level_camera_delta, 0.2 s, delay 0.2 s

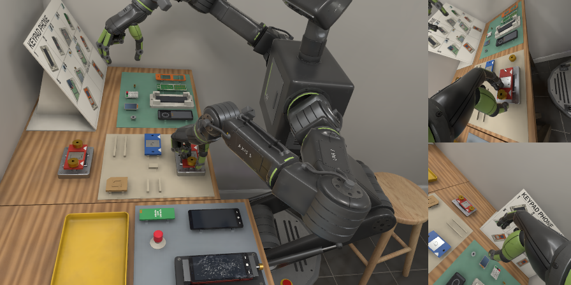R -198 435 925, 0 100 0, -92 0 -39, 62, tips 15 8 124, 24 85 125, 7 85 125, -10 41 66, -21 39 60. L 14 612 733, 0 100 0, 61 0 -79, 38, tips 15 -20 125, 24 -73 125, 7 -73 125, -10 -41 66, -21 -39 60. Camera 656, 7 60 80, 99 -12 0

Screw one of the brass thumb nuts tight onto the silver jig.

R500500500500500500501t500500500i500500500m500500500r500500500l500500499 L500500500500500500486t500492500i500509500m500508500r500500500l500500499
